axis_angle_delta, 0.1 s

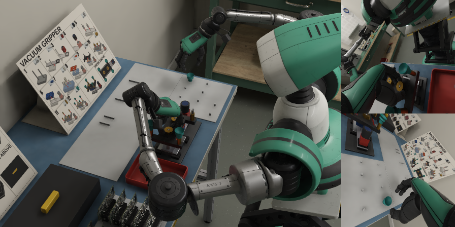R 506 -356 71, 7 -8 -99, 70 71 0, 44, tips 15 18 124, 23 77 125, 6 76 125, -10 40 66, -21 39 59. L 440 45 108, 12 -12 -99, 67 74 -1, 23, tips 17 -28 124, 24 -67 125, 6 -66 125, -10 -40 62, -22 -40 56. Base. Camera 28 1088 1169, 27 -70 -66, -93 -36 0

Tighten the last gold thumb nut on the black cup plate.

right position: -0.1 0.0 0.0; gripper: 4.4; thumb: 0.0 0.1 0.0; index: 0.0 0.0 0.0; middle: 0.1 0.0 0.0; ring: 0.0 0.0 0.0; little: 0.0 0.0 -0.1
left position: -0.1 0.1 0.0; rotation: 0.02 0.01 1.00 27.0; gripper: 2.7; thumb: -0.1 0.2 0.0; index: 0.0 -0.1 0.0; middle: 0.0 -0.3 0.0; ring: 0.0 0.0 0.0; little: 0.0 0.0 0.0
base: 0.0 0.0 0.0
